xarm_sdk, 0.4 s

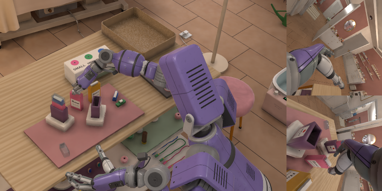R 666 -416 148, 58 -15 -80, 24 97 0, 29, tips 15 16 125, 15 76 125, 6 43 74, -10 41 66. L 417 310 587, 82 -57 -7, -53 -80 26, 96, tips 15 12 123, 21 -106 124, 4 -106 125, -13 -107 122. Base. Camera 163 1115 1697, 9 -71 -70, -98 -18 6
right.set_servo_cartesian([666.3, -416.5, 148.2, -179.8, 36.7, 166.1])
right.set_gripper_position(255)
right.move_thumb(15.0, 16.1, 124.6)
right.move_index(14.9, 76.4, 125.5)
right.move_middle(6.1, 43.4, 74.3)
right.move_ring(-10.1, 40.6, 65.8)
left.set_servo_cartesian([417.2, 309.8, 587.4, 105.5, -74.2, 40.3])
left.set_gripper_position(850)
left.move_thumb(15.0, 12.0, 123.1)
left.move_index(21.1, -105.6, 124.2)
left.move_middle(4.0, -106.2, 125.3)
left.move_ring(-12.6, -106.9, 121.5)
base.move(0.0, 0.0, 0.0)

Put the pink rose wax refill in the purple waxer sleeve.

right.set_servo_cartesian([669.6, -417.9, 112.0, -179.7, 36.7, 166.2])
right.set_gripper_position(162)
right.move_thumb(15.0, 23.6, 124.3)
right.move_index(15.4, 68.2, 125.2)
right.move_middle(6.5, 43.4, 74.4)
right.move_ring(-10.1, 40.1, 66.1)
left.set_servo_cartesian([417.0, 310.1, 587.3, 105.5, -74.2, 40.4])
base.move(-0.1, -0.1, 0.0)
